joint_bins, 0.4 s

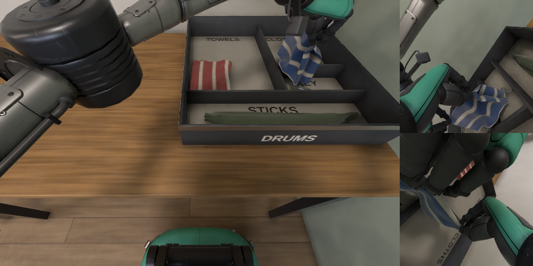R joints 109 32 -75 40 96 -77 -95, 744 -299 184, 50 -29 -82, 4 95 -31, 0, tips 15 36 125, 22 51 126, 5 51 126, -13 47 122, -28 49 109. L joints 107 -13 -84 43 116 -40 -58, 600 -299 184, 37 -36 -86, 14 93 -33, 0, tips 15 -37 126, 24 -51 126, 4 -51 126, -12 -48 122, -28 -49 109. Torso joints 162. Base. Head 0 43. Camera 179 0 390, 55 0 -83, 0 -100 0

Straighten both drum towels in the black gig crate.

119 127 129 132 126 133 132 0 128 128 128 128 128 128 128 128 128 128 128 128 128 128 128 117 136 128 138 125 131 127 0 128 128 128 128 128 128 128 128 128 128 128 128 128 128 128 128 128 128 128 128 128
